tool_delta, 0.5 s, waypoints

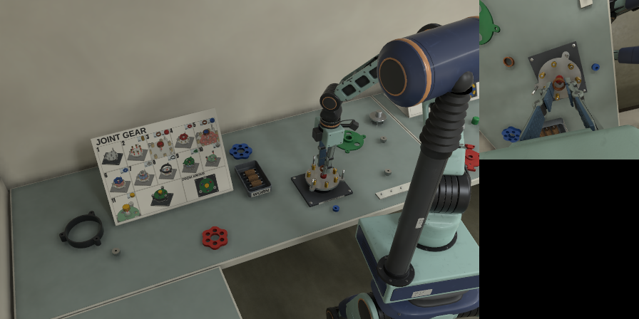R 264 1120 1202, 0 100 0, 32 0 -95, 29. Base. Camera 1224, -2 67 74, 100 2 0

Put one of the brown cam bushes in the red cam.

R500502508500500500489
